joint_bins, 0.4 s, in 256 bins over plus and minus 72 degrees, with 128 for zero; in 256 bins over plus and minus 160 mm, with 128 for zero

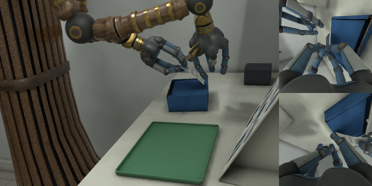R joints -34 20 29 86 15 -96 -103, 679 3 946, 8 42 -90, -37 85 37, 0, tips 0 27 161, 32 5 189, -1 35 190, -32 4 189. L joints -26 -19 -12 111 -53 -55 106, 553 61 954, 85 13 -50, -25 -75 -61, 1, tips 0 11 175, 10 1 175, 0 -10 175, -10 1 175. Torso joints 578. Base. Camera 837 -1153 1254, -35 89 -30, 94 34 -9

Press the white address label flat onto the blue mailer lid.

121 124 125 128 129 135 137 0 128 128 128 128 128 128 128 128 128 128 128 128 129 128 127 120 123 132 136 0 128 128 128 128 128 128 128 128 128 128 128 128 128 128 128 128
